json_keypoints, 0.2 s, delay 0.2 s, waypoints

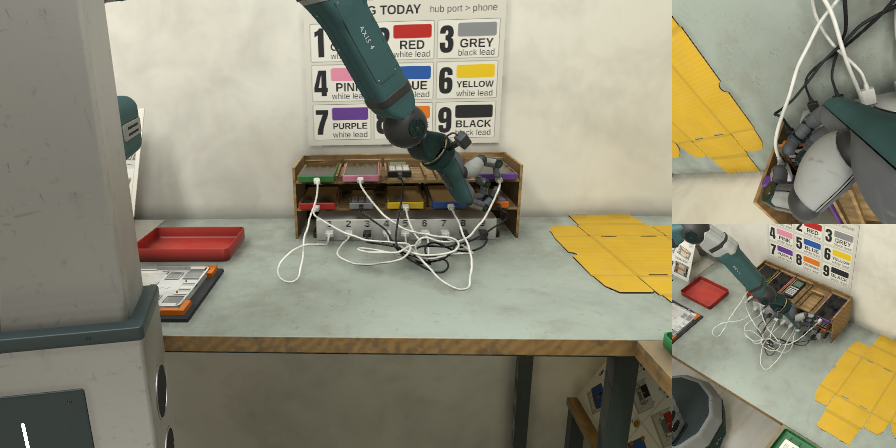R 262 -724 945, 21 -98 -2, 11 4 -99, 7, tips 18 31 106, 18 63 108, 6 44 74. Base. Camera -713 -262 1178, 95 -14 -29, -15 -99 -3
{"arm": {"points": [236.4, -606.5, 946.8, 260.3, -724.4, 958.1, 263.2, -723.2, 931.0], "thumb": [17.5, 31.1, 106.1], "index": [17.7, 62.9, 107.9], "middle": [6.4, 43.9, 74.0]}, "base": [0.0, 0.0, 0.000]}

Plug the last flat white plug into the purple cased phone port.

{"arm": {"points": [235.6, -606.7, 946.7, 260.7, -724.2, 954.5, 262.8, -723.4, 934.6], "thumb": [17.5, 36.1, 106.0], "index": [18.4, 54.0, 108.0], "middle": [6.4, 43.6, 73.8]}, "base": [0.2, 0.0, 0.000]}
